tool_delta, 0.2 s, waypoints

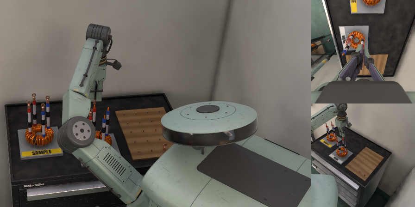R -112 1036 1538, -1 100 2, -26 -2 97, 1. Base. Camera 1244, 6 56 83, 99 -10 0

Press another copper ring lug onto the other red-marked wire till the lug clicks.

R500500504501499501499 B500500500
